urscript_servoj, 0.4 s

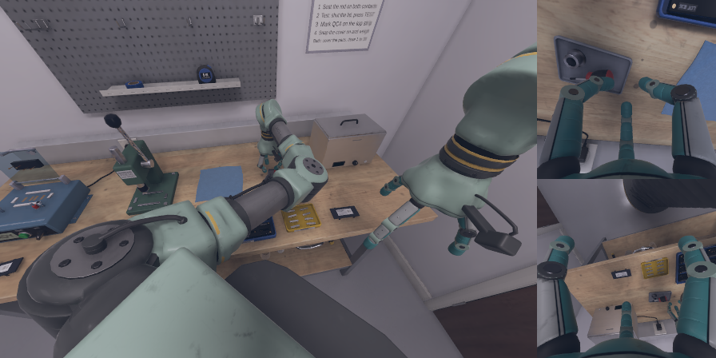R joints 105 24 -79 117 -112 123 144, 378 -64 297, 0 0 -100, 0 100 0, 142, tips 0 -82 147, 71 41 147, -71 41 147. L joints 73 -15 71 77 -28 -121 -22, 570 367 84, 2 2 -100, -99 11 -2, 40, tips 0 28 147, 24 -14 147, -24 -14 147. Torso joints 460. Camera 94 45 597, 57 39 -72, 56 -83 0
servoj([1.8387, 0.4186, -1.3721, 2.0406, -1.9522, 2.1415, 2.5048]) # right
rq_move(0) # right
set_thumb([0.000, -0.082, 0.147]) # right
set_index([0.071, 0.041, 0.147]) # right
set_middle([-0.071, 0.041, 0.147]) # right
servoj([1.2679, -0.2686, 1.2383, 1.3459, -0.4846, -2.1183, -0.3823]) # left
rq_move(183) # left
set_thumb([0.000, 0.028, 0.147]) # left
set_index([0.024, -0.014, 0.147]) # left
set_middle([-0.024, -0.014, 0.147]) # left
set_torso([0.460])

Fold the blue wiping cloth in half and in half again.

servoj([1.2725, -0.1497, 1.3176, 1.4504, -0.5032, -2.1443, -0.3306]) # left
set_middle([-0.025, -0.014, 0.147]) # left
